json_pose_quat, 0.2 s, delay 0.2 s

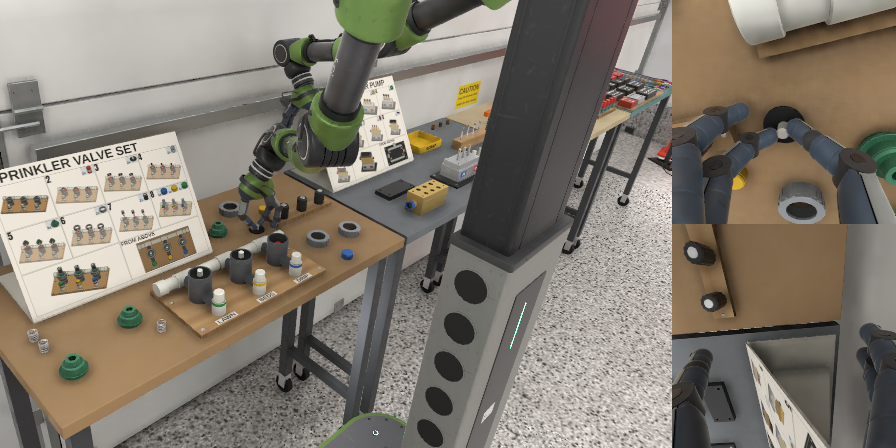R 643 -224 171, 0 0 -100, 100 0 0, 126, tips 0 -75 146, 12 74 147, -12 74 147. L 526 39 24, 2 -10 -99, 31 95 -9, 19, tips 0 11 146, 12 -39 148, -12 -12 148. Camera -433 893 792, 55 -67 -50, -73 -67 11
{"right": {"position": [0.643, -0.224, 0.171], "rotation": [0.001, -0.707, -0.707, 0.001], "gripper": 0.126, "thumb": [0.000, -0.075, 0.146], "index": [0.012, 0.074, 0.147], "middle": [-0.012, 0.074, 0.147]}, "left": {"position": [0.526, 0.039, 0.024], "rotation": [0.016, 0.158, 0.986, -0.049], "gripper": 0.019, "thumb": [0.000, 0.011, 0.146], "index": [0.012, -0.039, 0.148], "middle": [-0.012, -0.012, 0.148]}}

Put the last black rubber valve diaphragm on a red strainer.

{"right": {"rotation": [0.000, -0.707, -0.707, 0.000]}, "left": {"position": [0.526, 0.039, 0.023], "gripper": 0.006, "thumb": [0.000, 0.001, 0.142], "index": [0.012, -0.046, 0.147], "middle": [-0.012, -0.002, 0.145]}}
